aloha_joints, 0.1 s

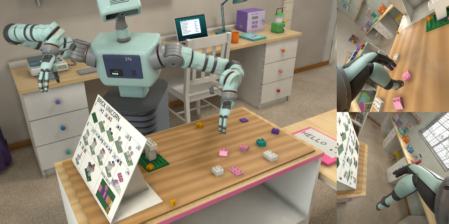R joints 120 73 -77 116 -127 97 -137, 515 -151 332, 3 0 -100, 100 0 3, 81, tips 13 -10 103, 18 89 104, 3 89 105. L joints -21 67 40 117 95 -75 26, 389 502 117, 3 -1 -100, -100 4 -3, 41, tips 13 -12 104, 20 -66 105, 6 -66 105. Torso joints 173. Base. Camera 1596 545 797, -87 -20 -45, -20 98 -4
[-0.367, 1.163, 0.692, 2.050, 1.659, -1.309, 0.448, 0.51, 0.013, -0.012, 0.104, 0.020, -0.066, 0.105, 0.006, -0.066, 0.105, 2.101, 1.278, -1.346, 2.030, -2.224, 1.700, -2.397, 1.00, 0.013, -0.010, 0.103, 0.018, 0.089, 0.104, 0.003, 0.089, 0.105, 0.173, 0.000, 0.000, 0.000]

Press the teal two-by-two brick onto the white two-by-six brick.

[-0.424, 1.102, 0.745, 1.980, 1.593, -1.298, 0.464, 0.51, 0.013, -0.013, 0.104, 0.021, -0.066, 0.105, 0.006, -0.066, 0.105, 2.100, 1.277, -1.347, 2.030, -2.226, 1.700, -2.397, 1.00, 0.013, -0.010, 0.103, 0.018, 0.089, 0.104, 0.003, 0.089, 0.105, 0.173, 0.000, 0.000, 0.000]
